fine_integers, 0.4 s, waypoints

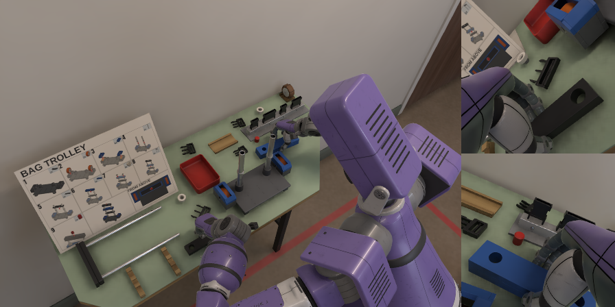R 512 -269 24, 8 19 -98, 93 -36 0, 32, tips 16 23 124, 23 70 125, 6 70 125, -10 41 59. L 463 195 18, 6 20 -98, -96 28 0, 26, tips 15 -27 124, 24 -67 125, 7 -68 125, -10 -40 58. Base. Camera 59 634 1223, 37 -49 -79, -77 -63 3
51206,-26897,2408,-24864,-17011,-2629,3195,1558,2297,12414,2295,7013,12520,573,6970,12540,-1020,4116,5878,46315,19527,1765,-17863,23690,1891,2604,1513,-2662,12410,2429,-6749,12506,739,-6781,12478,-985,-4036,5842,0,0,0

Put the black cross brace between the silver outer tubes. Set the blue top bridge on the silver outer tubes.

51317,-26881,9199,-24872,-17013,-2633,1705,1829,5351,11341,2140,5338,12034,540,5317,11851,-1021,4216,5678,46378,18053,8350,-17863,23684,1891,1147,1758,-5504,11384,2217,-5166,12016,608,-5235,11888,-984,-4111,5704,-5,20,-1
